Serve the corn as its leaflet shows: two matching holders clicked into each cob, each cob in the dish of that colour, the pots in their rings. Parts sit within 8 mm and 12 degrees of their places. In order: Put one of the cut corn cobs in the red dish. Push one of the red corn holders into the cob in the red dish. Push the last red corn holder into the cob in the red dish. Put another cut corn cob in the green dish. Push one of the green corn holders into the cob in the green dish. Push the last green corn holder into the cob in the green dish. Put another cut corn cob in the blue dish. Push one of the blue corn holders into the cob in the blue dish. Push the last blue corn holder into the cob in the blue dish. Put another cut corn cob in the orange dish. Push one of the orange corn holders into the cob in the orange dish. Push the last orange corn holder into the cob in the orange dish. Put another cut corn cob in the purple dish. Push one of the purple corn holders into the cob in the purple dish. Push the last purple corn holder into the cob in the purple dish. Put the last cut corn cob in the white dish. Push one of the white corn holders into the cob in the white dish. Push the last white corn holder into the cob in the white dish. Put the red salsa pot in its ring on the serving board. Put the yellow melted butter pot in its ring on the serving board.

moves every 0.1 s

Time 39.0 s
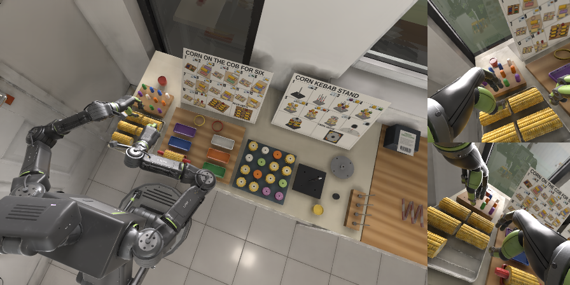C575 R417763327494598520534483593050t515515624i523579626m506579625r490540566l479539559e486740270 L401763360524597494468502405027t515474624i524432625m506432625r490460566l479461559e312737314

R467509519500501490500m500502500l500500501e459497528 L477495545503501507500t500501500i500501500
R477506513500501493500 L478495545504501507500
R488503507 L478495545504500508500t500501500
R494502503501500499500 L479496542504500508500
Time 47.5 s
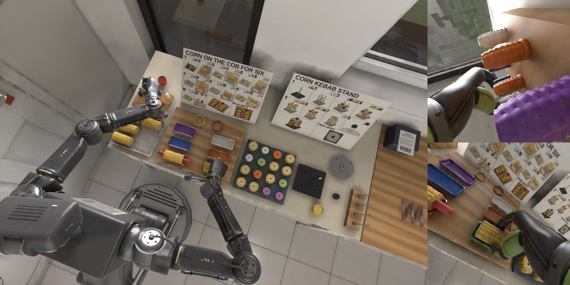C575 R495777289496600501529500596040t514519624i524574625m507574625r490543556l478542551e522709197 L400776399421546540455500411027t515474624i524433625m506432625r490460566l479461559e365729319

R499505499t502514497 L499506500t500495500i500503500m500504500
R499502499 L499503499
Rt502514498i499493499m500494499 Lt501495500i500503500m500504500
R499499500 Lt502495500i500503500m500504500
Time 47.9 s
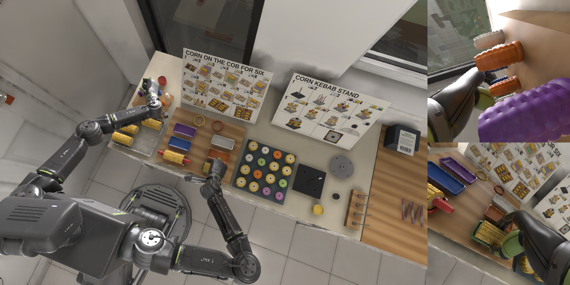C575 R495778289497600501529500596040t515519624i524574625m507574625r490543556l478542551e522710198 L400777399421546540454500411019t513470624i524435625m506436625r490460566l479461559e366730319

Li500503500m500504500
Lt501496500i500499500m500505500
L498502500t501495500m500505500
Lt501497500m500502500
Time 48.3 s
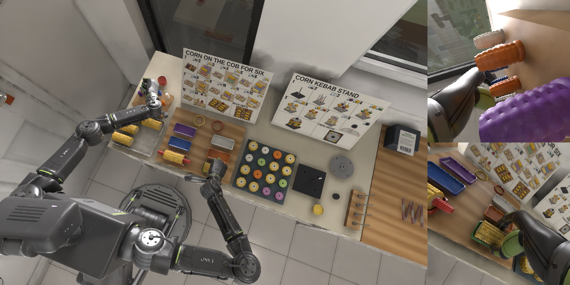C575 R495778289496600501529500596040t515519624i524574625m507574625r490543556l478542551e522710198 L400777399421547540454500411015t513467625i524435625m506440626r490460566l479461559e366730319

Lt503495499i500503500m500501499
R499500500t501511498i500495499m499495499 L499501499t503491497i499505499m500503498r500500497l500500498
Rt501504500i500498500m500498500 L499496499t504487496i499507499m500506497
R499499500t500499500i500501500m500501500 L499489500r500500497l501500497
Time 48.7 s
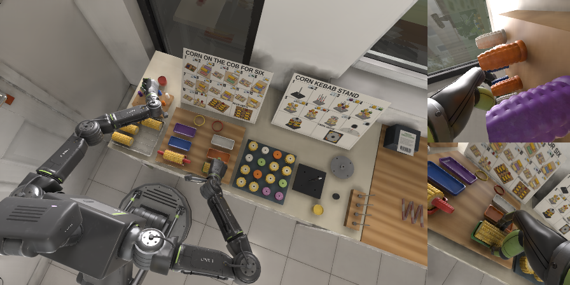C575 R495778289496600501529500596042t515518625i524574625m506574625r490543556l478542551e522710198 L400776399421547540454500411012t515465624i524437625m506440625r490460563l479461558e366730319

R499498499t500497500i500503500m500503500 L498478500t502491497r500500497e495487507
R499497499t500496500i500505500m500505500 L498467499t501493498i499505499m500505498r500500497l501500498
R499488499t500495500i500506500m500506500r500499502l500500502 L497462497500499498500r500500497l500500498
R498478500t500497500i500503500m500503500r500498506l500499503 L495464494498499495500r500500497l500500498
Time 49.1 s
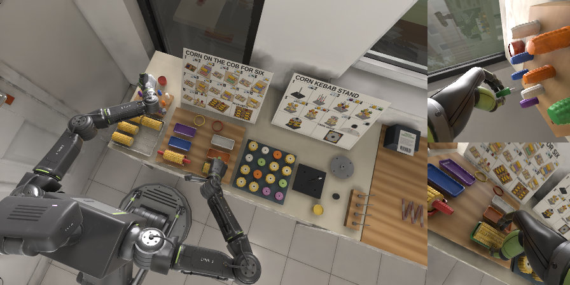C575 R496775289496600501530500596052t515513625i524580625m506580625r490542557l478542552e522709197 L400763399422548540455501411012t515466624i524437626m507441625r490460560l479461555e362724323

R493471505501498497500t500499500r500499504l501498506 L491471489496499491500t500492498l500500498
R486471511501496495500t500503500m500499500r500499508l501498507 L487482484494499487500t501491497r500499497l500499498
R477479520502493492500t500502500i500499500 L485487481493498485500t501490497i499505498m499505498l500499498
R469489527503490489500l500499503e502525541 L484490480492498484500t501488496i499506498m499506497
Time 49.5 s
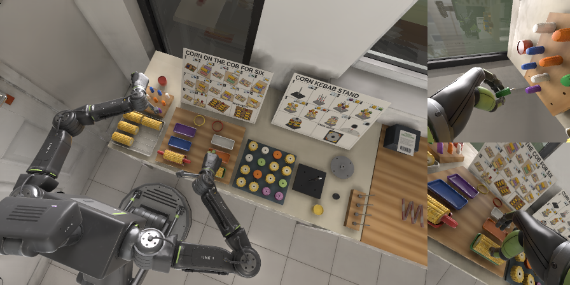C575 R489765296505600504521495598050t515514625i524580625m506580625r490541565l479539559e523712203 L395755391433566534456502410012t514465624i523437625m506441625r491459557l479460552e348721326

R465495531503488487500t501505500i500497500m500497500r500500501l500499500 L484493479492498483500r499499499l500499499e466501502
R463497533503487486500t500503500i500497500 L483494479492498483500l500499499e465501500
R463498533504487486500t500504500 L483496479492498483500m500506498r499498499
R463498532504487486500t500501500i500498500m500498500 L484499478492498483500
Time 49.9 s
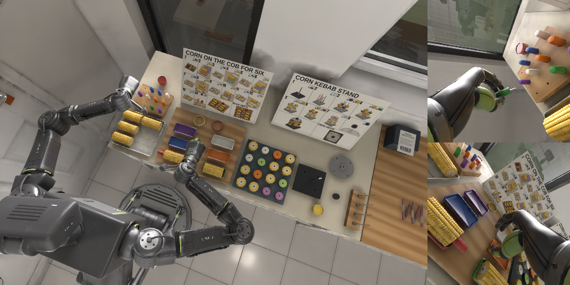C575 R474764310524596513500487599044t515518625i524577625m506577625r490541566l479538559e520724225 L390754382451584525459504409011t514465624i523437625m506441625r490458556l478459551e333722325

R463497532504487486500t500504500i500498500m500498500l500501500 L484500478492498483500
R463498532504487486500t500501500i500498500m500498500 L483500479492498482500
R464498532504487486500t500504499i500498499m500498499 L483501479491498482500
R464498531504487486500t500501500i500499500m500499500e478505543 L484501479491498483500
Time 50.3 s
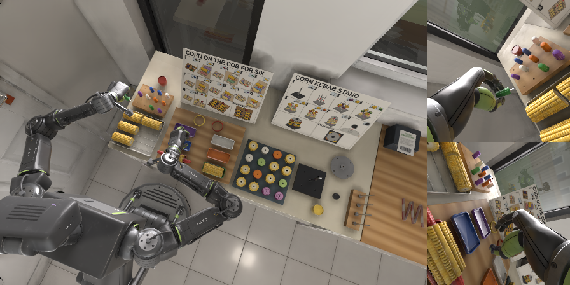C575 R458763324539589524478483596038t515521624i524574625m506574625r490541566l478539559e511732246 L384755372475596514462504407011t514465624i523437625m506441625r490458556l478459551e318726321

R464498531504487486500t500505499i500498500m500498499 L484501479492499483500t501491498i500505499m500505498e465504486
R465498531505487486500t500501500m500498500 L484501479492499483500t501490497i500505498m500506497
R465498531505487487500t500502500i500499500 L484501479492498483500t501491498m500505498
R465498531504487487500t500500501i500497500m500498500 L484501479492498483500t501489496m500506497
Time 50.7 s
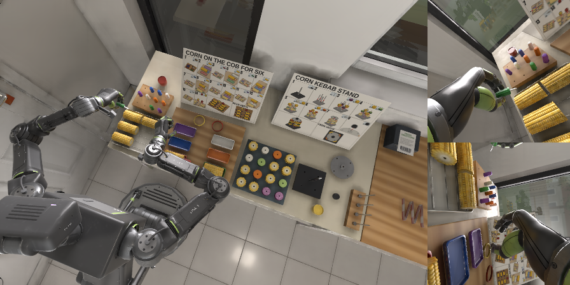C575 R443762338550577539456484589034t515523624i524573625m506572625r490541566l478539559e500732262 L379756362500600503466503406011t514466624i524438625m506441625r490458556l478459551e303728314

R466499531504487486500t500502500i500499500m500499500 L484503478492499483500t501491497i499504499m500505498
R466499532504486486500t500501500i500497500m500497500e473493528 L484505478493499483500t501492497i499503499m499504498
R466499531504486487500t500504499i500499500m500499500e473491526 L484507479493499483500t500493498
R467498531504487487500t500501500i500497500m500498500e473491524 L485508479492499483500t501491498
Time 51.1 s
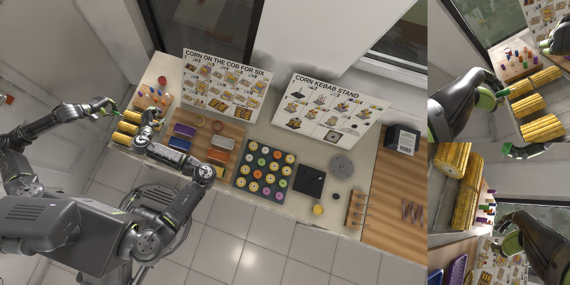C575 R428762353556563554437490577030t515526624i524570625m506570625r490541566l478539559e487730274 L373759353526596493468502405012t514466624i524438625m506441625r490458556l478459551e287726301

R467499531504487487500t500503500i500499500e472492522 L485510478492499483500t500493498
R468498530504487487500t500500501i500497500m500498500 L485510478492499483500
R474498524504489489500t500502500i500499500m500499500 L488507482494499486500t501491497i500504499
R481499518503492492500t500499500i500499500m500498500 L492505487496499490500t501492498
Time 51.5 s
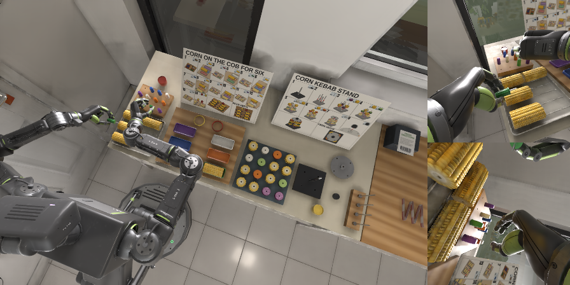C575 R414761365556549567424499565026t515527625i524568625m506569625r490541566l478539559e475727282 L368762344547587485470500405012t513466624i524438625m506441625r490458556l478459551e275719288

R490499511502495496500 L496502492497499494500
R495499506501497498500t500499500 L498501495498500497500t501493498i499503499
hold
L500499498500500500500
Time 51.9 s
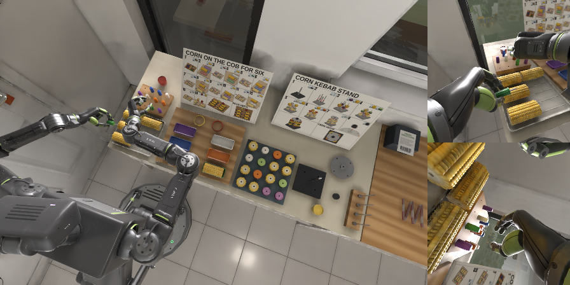C575 R412761368555546569422501562027t515526624i524568625m506567625r490541566l478539559e472726284 L367763342551585483470499405012t513466624i524438625m506441625r490458556l478459551e272716286

hold
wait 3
L501499499
R502499498 L502499499
L503499499
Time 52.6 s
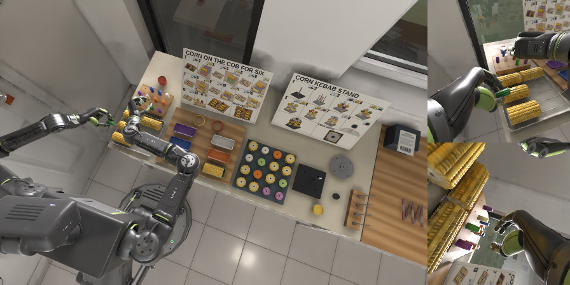C575 R412761367555547569422500562027t515526624i524568625m506567625r490541566l478539559e472726284 L368763342551585483470499404012t513466624i524437625m506441625r490458556l478459551e272716286

hold
hold
hold
R500511499500499500500
R500522499
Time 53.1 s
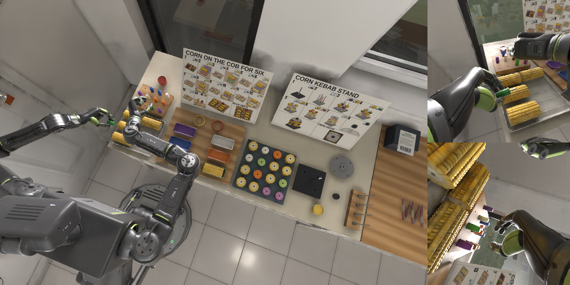C575 R412763367555547569421500562027t515526624i524568625m506567625r490541566l478539559e472727284 L368763342551585484470499404012t513466624i524437625m506441625r490458556l478459551e273716286

R500527499
R500524499e494511498
R501520499e496508498
R501514499e497506498
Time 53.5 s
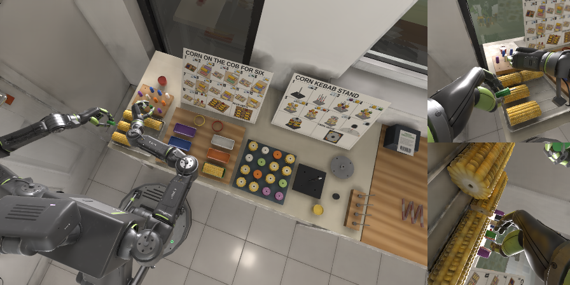C575 R412774368555547570421500562027t515526624i524568625m506567625r490541566l478539559e470733282 L368763342551585484470499404012t513466624i524437625m506441625r490458556l478459551e273716286

R501509498500500501500
R501505499t500505500i500496500m500496501
R501503499
Rt500505500i500496500m500496500
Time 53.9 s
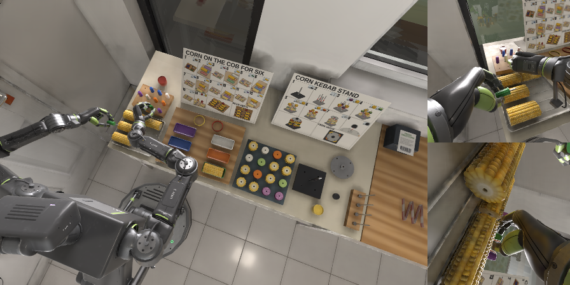C575 R412777367554547569421500562020t515529624i524565625m506564626r490541566l478539559e470734282 L368763342551585484470499404012t513466624i524437625m506441625r490458556l478459551e273716286

Rt500504500i500496500m500494500
Rt500504500i500496500m500494500
Rt500504500i500495500m500495500
Rt500502499i500499500m500498499
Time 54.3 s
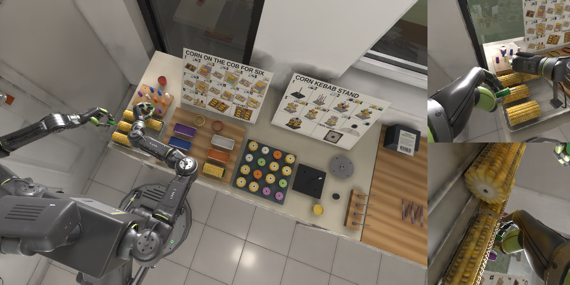C575 R412777367554547570421500562014t516532625i524561626m506560626r490541566l478539559e469734281 L368763342551585484470499404012t513466624i524437625m506441625r490458556l478459551e273716286

Rt500507498i499498499m500497498r500500499
Rt500512496i499496498m500494497r500500497l501500497
R501498499t501514496i499494498m500493497
R501493499r500500497
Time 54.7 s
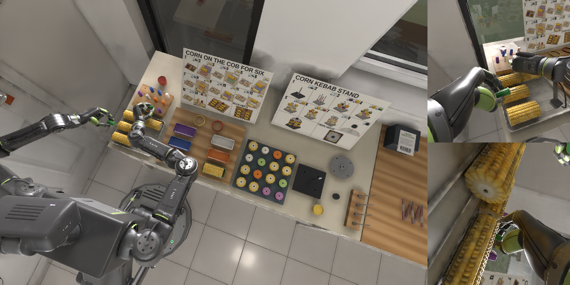C575 R412777367554547569421500562012t516533624i524561625m507560626r490540563l479539557e470734281 L368763342551585484470499404012t513466624i524437625m506441625r490458556l478459551e273716286

R501485499r500500497l500500498
R500475499m499492497l500500498
R501467498r500500497l500501498
R505463495499501502500
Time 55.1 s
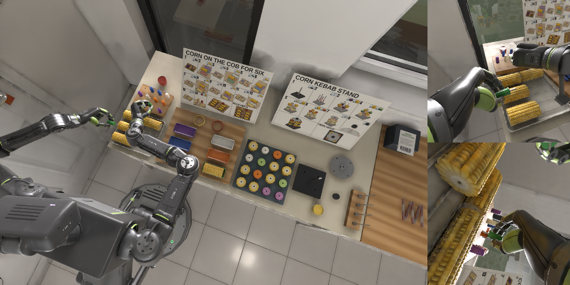C575 R412768367554547570421500561012t516533624i524561625m506560626r490540560l479540555e472730283 L368763342551585484470499404012t513466624i524437625m506441625r490458556l478459551e273716286

R510464491499503505500r500501497l500501498e514482501
R520473483498505509500e522488494
R528483476497507512500e530497485
R534489473496508515500t500512496r499501498l500501498e534501479
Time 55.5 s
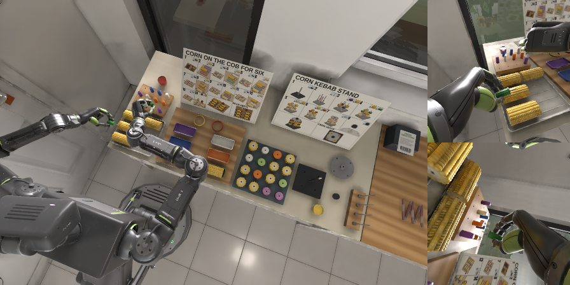C575 R420756361552556564426493567012t516533624i524561625m506560626r490541558l479541553e482725280 L368763342551584484470499404012t513466624i524437625m506441625r490458556l478459551e273716286

R536493471495509516500e534503476 L503499497
R537494470495509516500e533503473 L514499492
R536494470495509516500e533502470 L528498486
R536495470496509516500e532501467 L540498480
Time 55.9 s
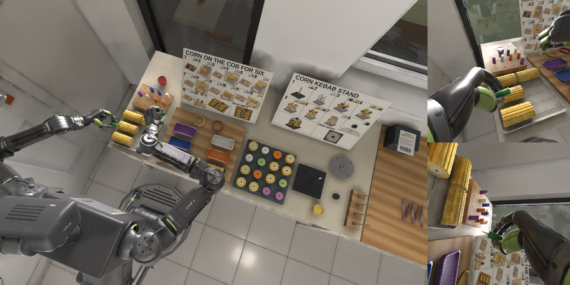C575 R434754350546570554436483575012t516533624i524561625m506560626r490542556l478542551e497726268 L372763340551585483470499405012t513466624i524437625m506441625r490458556l478459551e275721288

R537498470495509516500 L548498476e529536522
R537499471495509516500 L551498475
R537500470495509516500 L551498475t500493498
R537500470496509516500 L551498474
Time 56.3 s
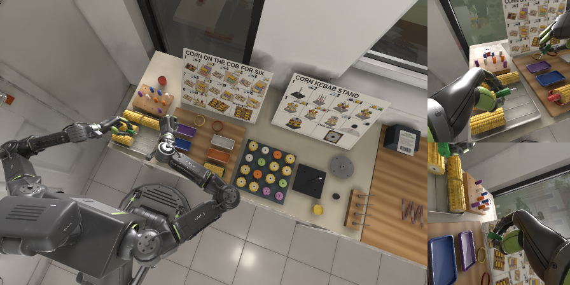C575 R449754338534584543452476584012t516533624i524561625m506560626r490542556l478542551e510726252 L393763331551585483470499405012t513466624i524437625m506441625r490458556l478459551e290737298

R537500470496509516500 L551498473501500499500
R537500470495509516500 L551498474
R537500470495509516500 L551498474
R537500470496509516500 L550499475e560518510
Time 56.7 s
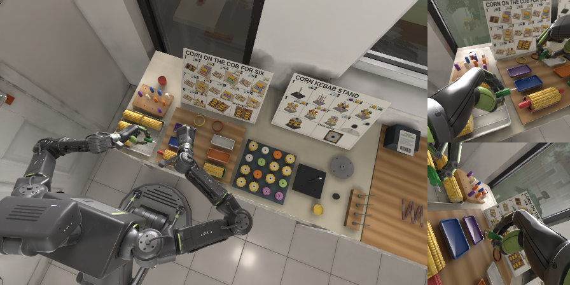C575 R467755323515594532472473592012t516533624i524561625m506560626r490542556l478542551e520722230 L418763320551584484470500405012t513466624i524438625m506441625r490458556l478459551e315751305

R537500470496509516500 L549499474e560513507
R536500470495508516500 L549498474e560511502
R536501470495508516500 L549498475e558508497
R537501470496509516500 L549498475e557504494
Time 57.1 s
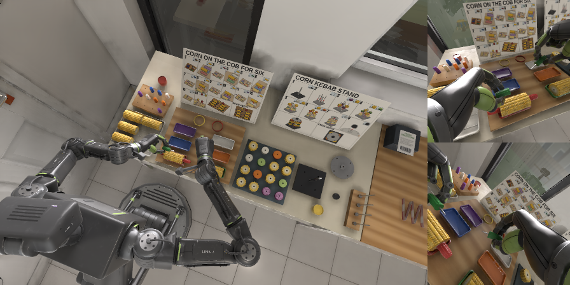C575 R483756311496597524491476597012t516533624i524561625m506560626r490542556l478542551e524712208 L440763310551584484470500405012t513466624i524438625m506441625r490458556l478459551e341756307

R536502471496509516500 L548499475e554501491
R535504470495508516500 L548498475t500492498i500504499e553499488
R536506470495508516500 L547498476e550495488
R536507470495509516500 L538498480t500491497m500505498e539487496
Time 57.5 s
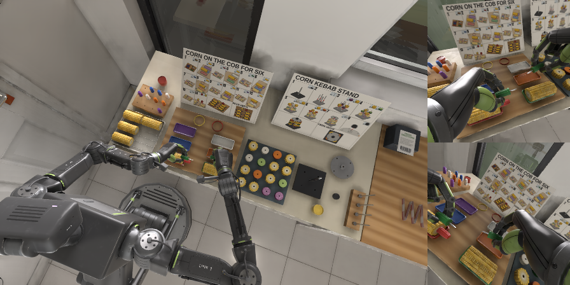C575 R499758298475595519509483598012t516533624i524561625m506560626r490542556l478542551e521702192 L462763300551585484470500405012t513466624i524438625m506441625r490458556l478459551e364755303

R536507470495509516500 L527498485t501489497i499504499m500506498e527481505
R535507470495509516500 L516499491e516483506
R533507471496509515500 L508499495t501493498i499503499m500505498e509489504
R526505476497507512500 Le504494502
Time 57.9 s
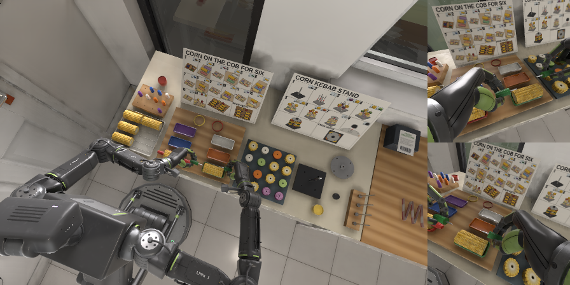C575 R514761286456588517525494597012t516534624i524561625m506560626r490542556l478542551e518697183 L471763296551585484470500404011t513465624i524438625m506440625r490458556l478459551e372749305

R518504484498504509500
R510502491498502505500 L499499500
R504501495499501503500
R501499498499501501500
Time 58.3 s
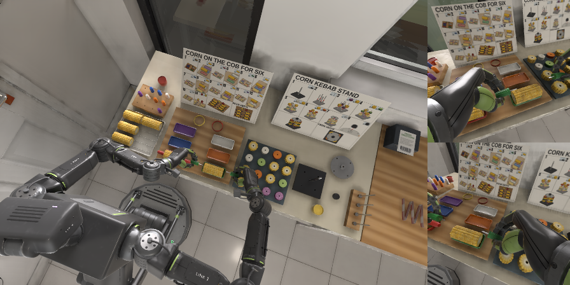C575 R520763281449584516529499596012t516534624i524561625m506560626r490542556l478542551e518696182 L471763296551585484470500404012t513466624i524438625m506441625r490458556l478459551e372748305

hold
hold
hold
hold
R498499499
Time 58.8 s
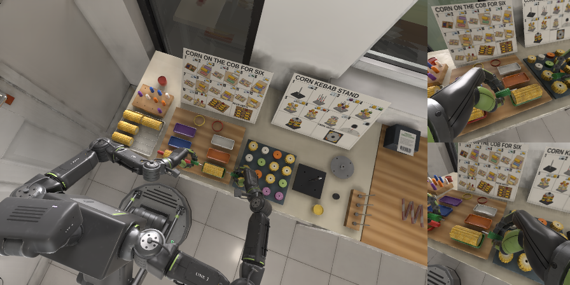C575 R520763281449584516530500595012t516534624i524561625m506560626r490542556l478542551e518696182 L471763296551584484470500404012t513466624i524438625m506441625r490458556l478459551e372748305

L498499500
L497499501
hold
hold
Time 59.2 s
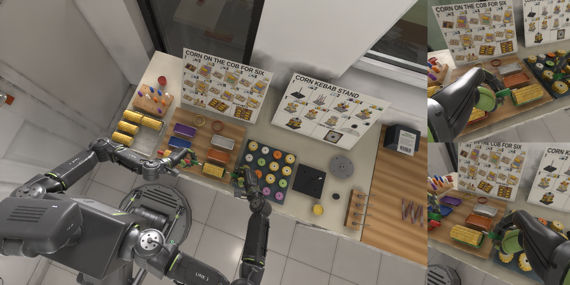C575 R520763281449584516530500595012t516534624i524561625m506560626r490542556l478542551e518696182 L471763296551584484470500404012t513466624i524438625m506441625r490458556l478459551e372748306

hold
R496508503499496497500 L499503500502500505500e508489505
R493517505498493494500 L499507500504500511500e515478509
R494524503499495495500 L500509501505500514500e519473508
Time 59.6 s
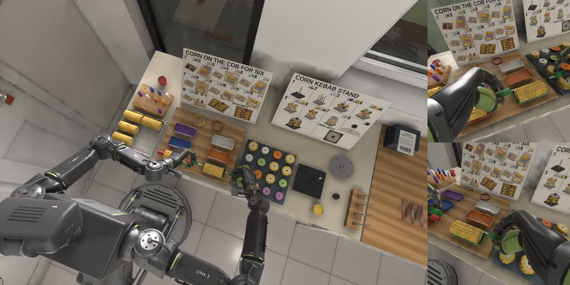C575 R518768282452587512524500597012t516534624i524561625m506560626r490542556l478542551e519698184 L471765297542590487470500404012t513466624i524438625m506441625r490458556l478459551e375744308

R498525501 L500510501505500513500e518475505
R499520500500500499500 L499516501503500508500e510483504
R498515499 L498522500e503492503
R498508499 L498520500e499499501
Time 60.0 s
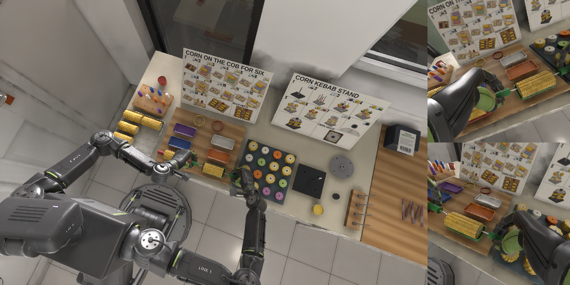C575 R518777282453587512523500597012t516534624i524561625m506560626r490542556l478542551e520700187 L470774297533594490471500404012t513466624i524438625m506441625r490458556l478459551e378737310

R499504500 L499515500
L499509499
L499504499
L499501499
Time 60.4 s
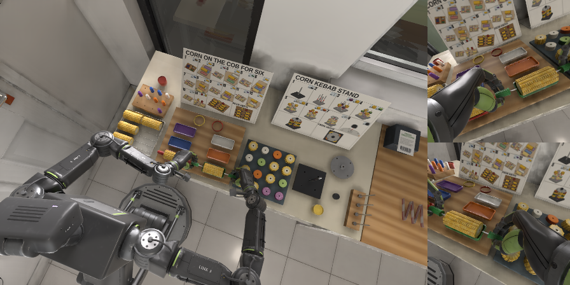C575 R518778282453588512524500597012t516534624i524561625m506560626r490542556l478542551e520701188 L470777297533594490471500404012t513466624i524438625m506441625r490458556l478459551e378738310

Rt499511496m499492496r500501500
hold
hold
hold
hold
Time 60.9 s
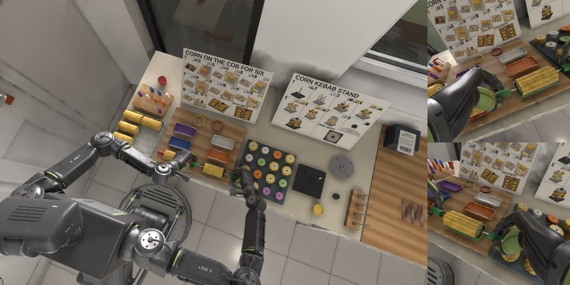C575 R518778282453588512524500597012t515533624i524560625m506559625r490543556l478542551e520701188 L470778297533594490470500404012t513466624i524438625m506441625r490458556l478459551e378738310

Lt502493498
R498498500
R497498500
hold
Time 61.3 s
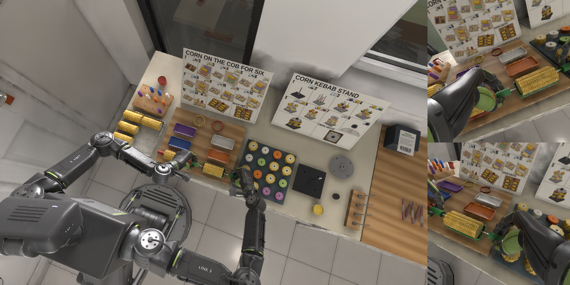C575 R518778282453588512524500597012t515533624i524560625m506559625r490543556l478542551e520701188 L470778297533594490470500404012t514466624i524438625m506441625r490458556l478459551e378738310

hold
hold
R496499501500501500500 L501498499
R494499501500502500500 L503498499500501500500
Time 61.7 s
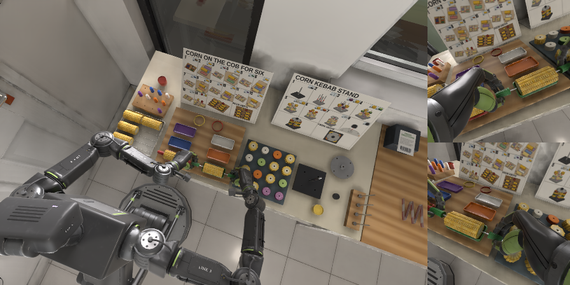C575 R517778282453587512525500597012t515533624i524560625m506559625r490543556l478542551e520701188 L471777297533594490470500405012t514466624i524438625m506441625r490458556l478459551e378738309

R493498501 L503499499500501499500
R494498501 L502500499499501497500
R495498501 L502501498499500496500
R495498501 L502500499499500497500
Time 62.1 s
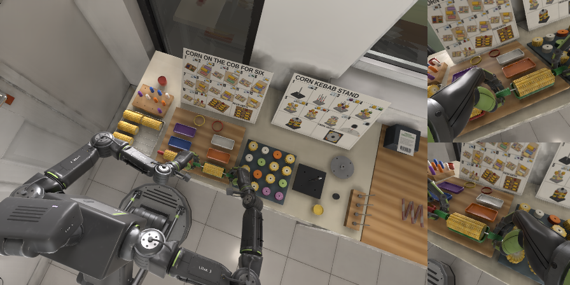C575 R515777283453587512525500597012t515533624i524560625m506559625r490543556l478542551e520701187 L473778296536593489469500405012t514466624i524438625m506441625r490458556l478459551e378739309

R496499501 L501500499499500498500
L499499500500500499500
L499499499
hold
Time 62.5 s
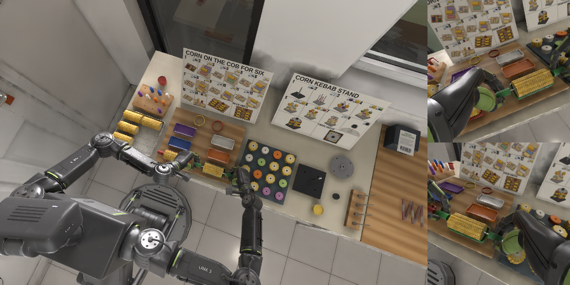C575 R515778283453588512525500597012t515533624i524560625m506559625r490543556l478542551e520701188 L473778296537592489469501405012t514466624i524438625m506441625r490458556l478459551e377739309

hold
hold
L500500499
R498498500t500510498i499496499m500493497 Lt500493498i500502500m500504498
R497498500 L500501499t500494498
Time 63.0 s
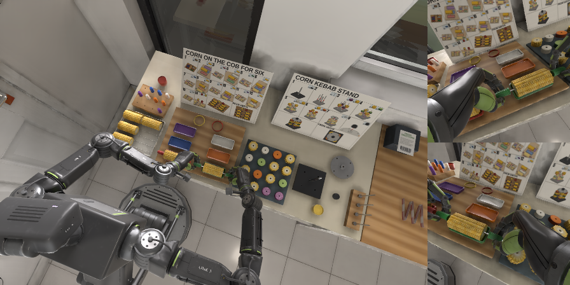C575 R515778283453588512525500597012t515533624i523560625m506559625r490543556l478542551e520701188 L473778296537592489469501405012t513466624i524438625m506441625r490458556l478459551e378740309

Rm500494497 L500502499
R497499500i500497499 L500502499t501494499
R497499501 L501501499
R496499501t501510497 L502500498t501493498
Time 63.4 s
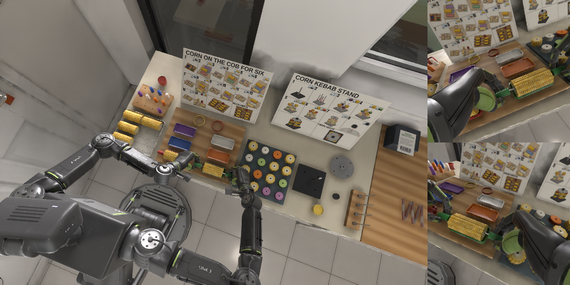C575 R515777283453588513526500597012t514533624i523560625m506560625r490543556l478542551e520701188 L473779296537592489469501405012t513466624i524438625m506441625r490458556l478459551e378740308

R494499501 L502499498t501491498i500503499m500505498
R494499501 L503499498
R494499501 L502499498t502491498
L501499498i499503499
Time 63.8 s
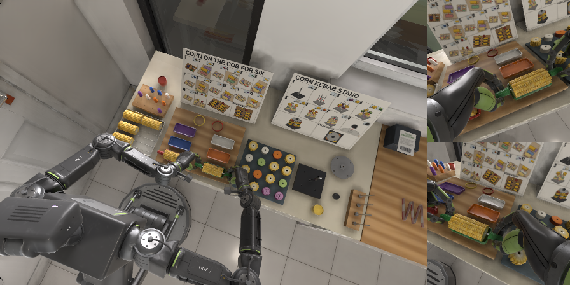C575 R513778283453588512526500597012t514533624i523560625m506560625r490543556l478542551e520701188 L475780296537592489469501405012t513466624i524438625m506441625r490458556l478459551e379740308

hold
hold
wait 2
R496499502500501500500t503517495i499493498m500491496l500500501 L503499499t503484494i499507498m500509496r500500501
R494500504t504527489i498489495m500486493r500500501 L507500499500499500500t504475489i498512496m499513493l500500501
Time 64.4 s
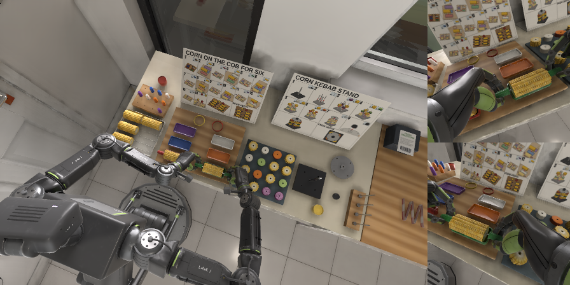C575 R513778284453588513526500597012t514533624i523559625m506560625r490543556l478542551e520701188 L475780296537592489470501405011t513466624i524438625m506441625r490458556l478459551e379740307

R492500504t505529488i498488495m500485493 L508500498t505473489i498513496m499514493
R491500504m499484493r500501500l501500500 L508499497t506473489m499515493r500499499l500499500
R489499504t506529488 L509499496l500500499
R486499504 L510499495t508473489
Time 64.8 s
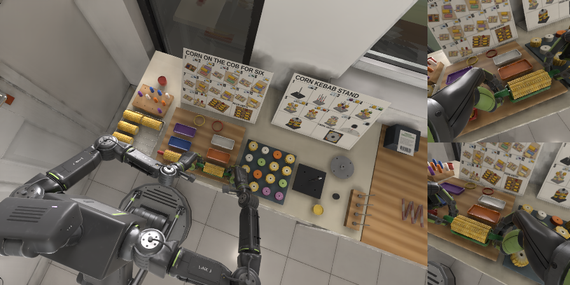C575 R512778284454588513527500596010t513534624i523558624m505559625r490543557l478542552e520701188 L477780296537592490471501404010t511465624i523439625m505441625r490457556l478458551e382740306

R487500504t507529488r500500499l500500499 L509499494
R486500504 L508499494t507472488m501513494
R486500504t506529487i498489496m501485493 L507499494e508496496
R486500504501499502500 L508499494
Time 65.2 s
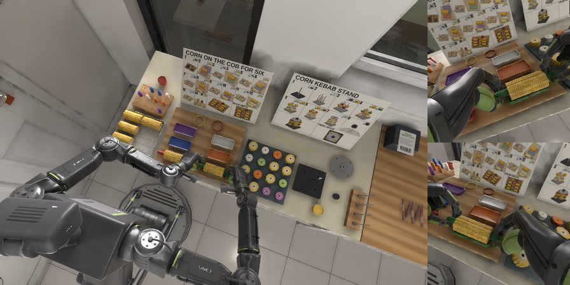C575 R511777285455588513528500596010t511534624i523558624m505559625r490543556l478542551e520701188 L479780296536593490472501404010t510465624i523440624m506441625r490457556l478458551e383739305

hold
hold
hold
R494501502 L500499496
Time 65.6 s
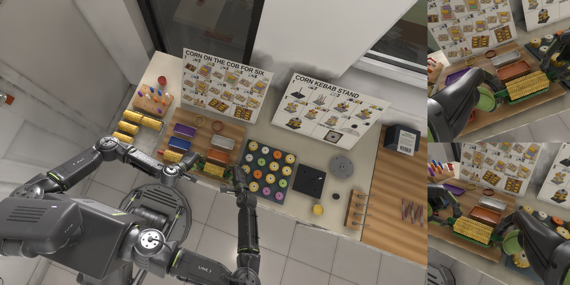C575 R511777285455588514528499596010t509533623i522557624m507559625r490543556l478542551e520701188 L479780296536593490472501404010t510465623i523440624m506441625r490457556l478458551e384739305

R499501500t507523492i499492497m498489495 L495499498t506479492i499509497m500510495
R500501499t502508498i500497499m499496498 L495499499t501493498i499503499m500504498
R500499499t498499500i500501500m500501500 L496498500t498501500i499500500m500499500
R500491499t498497500i500503500m501503500 L496489500t497503500i499498500m499497500
